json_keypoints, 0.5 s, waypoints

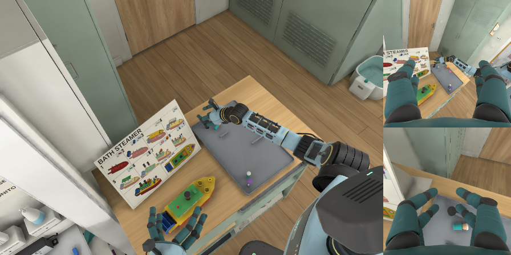R 600 -464 124, 76 -10 -64, -13 -99 0, 32, tips 19 -25 131, 19 24 131, -19 25 131, -19 -24 131. L 416 73 493, 25 -95 -18, -87 -30 38, 112, tips 19 66 131, 19 -66 131, -19 -66 131, -19 66 131. Base. Camera 254 215 1241, 28 -45 -85, -89 -45 -6
{"right": {"points": [508.5, -452.0, 200.1, 603.6, -437.6, 123.7, 596.9, -489.6, 123.6], "thumb": [18.5, -24.6, 130.6], "index": [18.6, 24.0, 130.9], "middle": [-18.6, 24.8, 130.8], "ring": [-18.6, -24.4, 130.8]}, "left": {"points": [385.7, 186.7, 514.9, 358.2, 52.6, 518.1, 473.3, 92.5, 468.1], "thumb": [18.6, 66.1, 131.0], "index": [18.6, -66.2, 131.0], "middle": [-18.6, -66.2, 131.0], "ring": [-18.6, 66.2, 131.0]}, "base": [0.0, 0.0, 0.000]}

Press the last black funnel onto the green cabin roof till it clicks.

{"right": {"points": [512.0, -463.1, 184.0, 607.5, -450.7, 107.7, 599.8, -502.6, 107.6], "index": [18.6, 24.2, 130.9], "middle": [-18.6, 24.6, 130.8], "ring": [-18.6, -24.3, 130.8]}, "left": {"points": [385.6, 186.9, 514.8, 358.0, 52.9, 518.1, 473.2, 92.7, 468.2]}, "base": [-0.1, 0.2, 0.000]}
